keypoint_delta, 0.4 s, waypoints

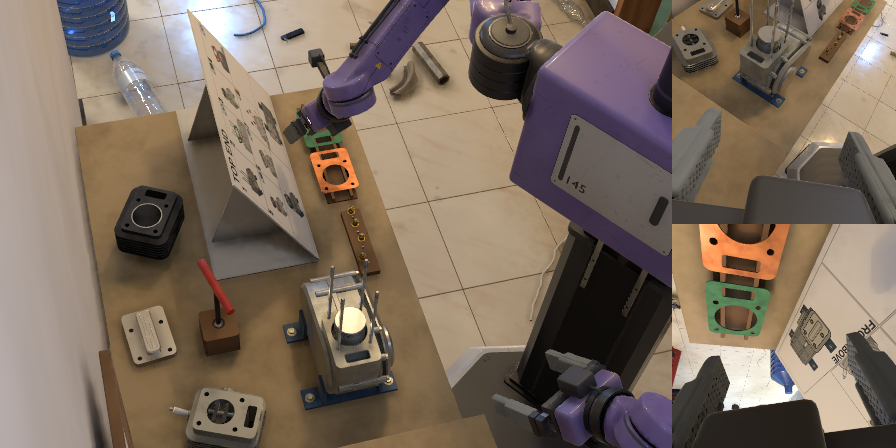R 24 1463 1318, -28 86 43, -79 6 -62, 94. L 313 1238 665, -53 59 61, 75 0 66, 94. Base. Camera 1592, 4 80 60, 100 -5 0

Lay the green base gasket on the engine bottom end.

R512549536542468520501456601 L500499500500500500500500500 B500500500
